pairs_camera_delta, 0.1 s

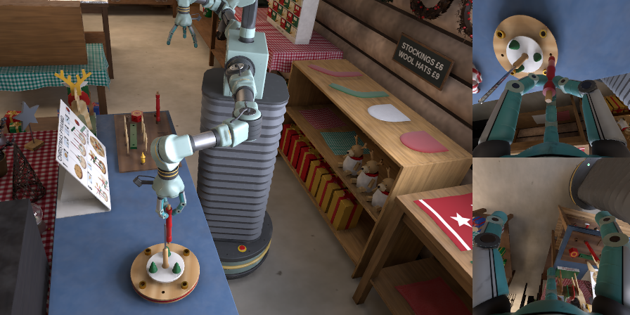R -285 -622 2034, -10 80 59, 0 59 -81, 142, tips 0 -82 147, 71 41 147, -71 41 147. L -214 170 1201, -10 81 58, -54 -53 65, 11, tips 0 11 145, 13 -8 146, -13 -7 146. Base. Camera 1066, 10 -80 -59

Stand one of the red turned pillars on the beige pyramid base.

R: position x=+0 y=+0 z=+0 index index_x=+0 index_y=+0 index_z=+0 middle middle_x=+0 middle_y=+0 middle_z=+0 | L: position x=+0 y=+12 z=-1 rotation rx=-0.3 ry=-1.0 rz=-0.9 grip=+17 thumb thumb_x=+0 thumb_y=-25 thumb_z=-17 index index_x=-37 index_y=+19 index_z=-33 middle middle_x=+36 middle_y=+18 middle_z=-31 | base forward=+0 left=+0 turn_left=+0.0
